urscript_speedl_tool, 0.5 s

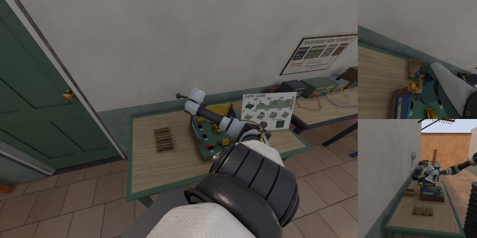R 99 559 620, 0 100 0, 20 0 98, 15, tips 3 26 125, 27 66 126, 6 45 69, -10 42 62, -22 41 56. Base. Head -46 46. Camera 772, 0 72 69, 100 0 0

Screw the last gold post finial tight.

speedl(in_tool([0.001, 0.000, 0.000, 0.00, 0.00, 0.00]), a=5)
rq_move(255)
set_thumb([0.023, 0.020, -0.002])
set_index([-0.014, -0.023, -0.006])
set_middle([0.000, 0.000, 0.000])
set_ring([0.000, 0.000, 0.000])
set_little([0.000, 0.000, 0.000])
set_base([0.000, 0.000, 0.000])
set_head([0.00, 0.00])
